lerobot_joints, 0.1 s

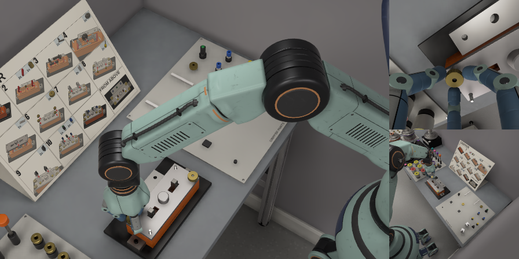R joints -36 40 83 -6 52 -168, 458 338 76, 0 0 -100, -89 -45 0, 26, tips 0 -20 147, 18 11 147, -18 11 147. Torso joints 287. Base. Camera 47 704 1153, 32 -49 -81, -83 -56 0
{"j1.pos": -35.8, "j2.pos": 39.6, "j3.pos": 83.1, "j4.pos": -5.6, "j5.pos": 51.7, "j6.pos": -167.9, "grip.pos": 18, "thumb_x.pos": 0.0, "thumb_y.pos": -20.3, "thumb_z.pos": 146.8, "index_x.pos": 18.0, "index_y.pos": 10.5, "index_z.pos": 147.1, "middle_x.pos": -18.3, "middle_y.pos": 10.7, "middle_z.pos": 146.8, "t1.pos": 286.8, "forward.pos": 0.0, "left.pos": 0.0, "turn_left.pos": 0.0}

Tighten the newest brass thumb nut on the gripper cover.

{"j1.pos": -35.8, "j2.pos": 39.6, "j3.pos": 83.0, "j4.pos": -5.6, "j5.pos": 51.7, "j6.pos": -167.9, "grip.pos": 4, "thumb_x.pos": 0.0, "thumb_y.pos": -14.7, "thumb_z.pos": 145.2, "index_x.pos": 11.5, "index_y.pos": 6.7, "index_z.pos": 144.7, "middle_x.pos": -12.5, "middle_y.pos": 7.1, "middle_z.pos": 144.8, "t1.pos": 286.8, "forward.pos": 0.0, "left.pos": 0.0, "turn_left.pos": 0.0}
